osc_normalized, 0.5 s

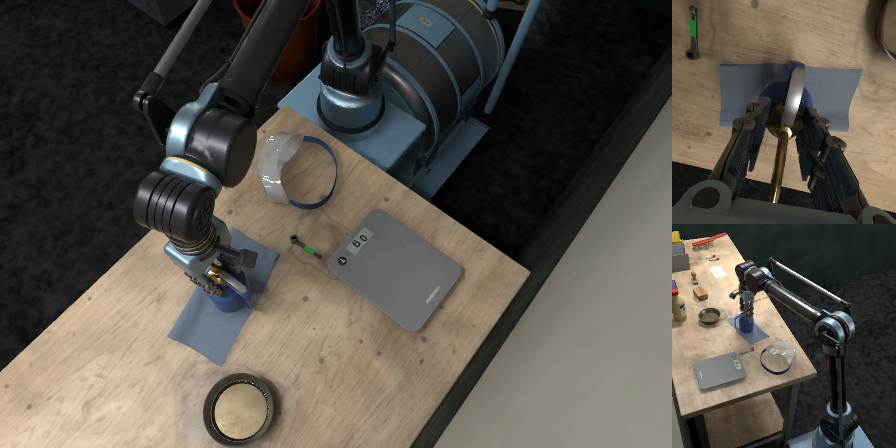R 907 213 1019, -1 0 -100, 100 7 -1, 39. Camera 1010 558 1858, -33 -26 -91, -63 77 0

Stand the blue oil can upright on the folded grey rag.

[0.001, 0.000, -0.007, 0.000, -0.012, 0.000, -0.24]
